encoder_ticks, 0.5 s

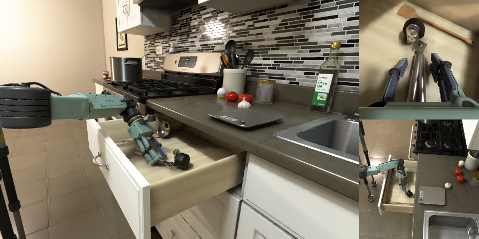R joints -52 90 -100 78 49 -97 -80, 391 661 26, 68 25 -68, 46 -88 13, 55. Torso joints 575. Camera 968 348 363, -79 55 -28, 57 82 4
1462,3077,905,2941,2601,946,1142,55,575

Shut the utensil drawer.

1487,3090,917,2984,2601,950,1137,58,575
